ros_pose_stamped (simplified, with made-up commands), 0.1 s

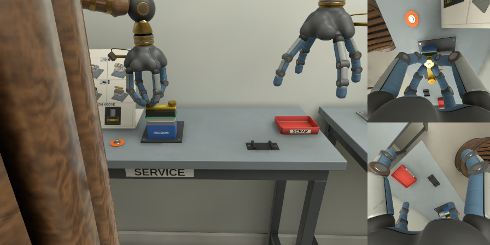R 475 -643 238, 0 0 -100, 0 100 0, 195, tips 0 -109 179, 109 0 179, 0 109 179, -109 0 179. L 645 -177 136, 0 0 -100, 87 50 0, 22, tips 0 22 178, 20 0 176, 0 -20 176, -22 0 177. Base. Camera -231 -221 465, 90 -7 -43, -9 -100 -2
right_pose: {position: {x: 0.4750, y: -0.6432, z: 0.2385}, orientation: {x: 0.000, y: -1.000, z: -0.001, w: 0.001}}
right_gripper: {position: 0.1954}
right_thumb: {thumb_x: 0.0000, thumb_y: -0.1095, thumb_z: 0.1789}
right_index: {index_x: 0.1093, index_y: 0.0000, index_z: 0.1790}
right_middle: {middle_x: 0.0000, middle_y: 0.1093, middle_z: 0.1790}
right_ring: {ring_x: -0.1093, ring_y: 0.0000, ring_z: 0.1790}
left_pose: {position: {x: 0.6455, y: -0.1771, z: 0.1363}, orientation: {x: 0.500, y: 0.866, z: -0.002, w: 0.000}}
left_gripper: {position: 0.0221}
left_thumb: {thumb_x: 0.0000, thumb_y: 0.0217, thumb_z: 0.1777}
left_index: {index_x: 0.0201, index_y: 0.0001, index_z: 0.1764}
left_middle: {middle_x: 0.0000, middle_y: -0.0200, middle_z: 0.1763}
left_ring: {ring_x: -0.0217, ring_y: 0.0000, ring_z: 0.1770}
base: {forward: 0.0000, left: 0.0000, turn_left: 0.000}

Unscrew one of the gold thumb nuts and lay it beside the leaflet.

right_pose: {position: {x: 0.4756, y: -0.6416, z: 0.2381}, orientation: {x: -0.013, y: -1.000, z: 0.000, w: 0.001}}
right_gripper: {position: 0.1818}
right_thumb: {thumb_x: 0.0000, thumb_y: -0.0992, thumb_z: 0.1789}
right_index: {index_x: 0.0991, index_y: 0.0000, index_z: 0.1790}
right_middle: {middle_x: 0.0000, middle_y: 0.0991, middle_z: 0.1790}
right_ring: {ring_x: -0.0991, ring_y: 0.0000, ring_z: 0.1790}
left_pose: {position: {x: 0.6446, y: -0.1775, z: 0.1373}, orientation: {x: 0.385, y: 0.923, z: -0.001, w: 0.000}}
left_gripper: {position: 0.0070}
left_thumb: {thumb_x: 0.0000, thumb_y: 0.0092, thumb_z: 0.1712}
left_index: {index_x: 0.0052, index_y: 0.0001, index_z: 0.1679}
left_middle: {middle_x: 0.0000, middle_y: -0.0051, middle_z: 0.1679}
left_ring: {ring_x: -0.0037, ring_y: 0.0000, ring_z: 0.1675}
